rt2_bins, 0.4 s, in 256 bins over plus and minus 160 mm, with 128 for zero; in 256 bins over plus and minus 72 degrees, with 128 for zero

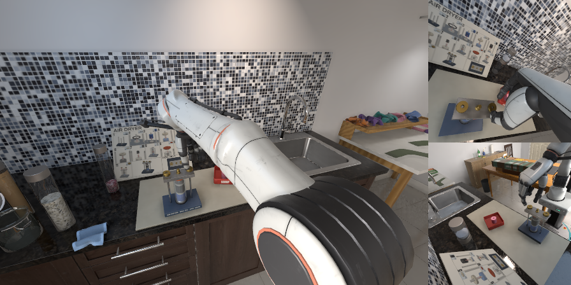R 641 98 222, 1 0 -100, 93 -36 1, 22, tips 22 36 177, 22 97 178, 9 62 105, -14 57 94, -30 56 85. Camera 30 136 618, 86 -20 -46, -23 -97 0

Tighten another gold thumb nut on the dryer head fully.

0 128 131 128 128 128 132 215 128 128 128 128 128 128 128 128 128 128 128 128 128 128 128
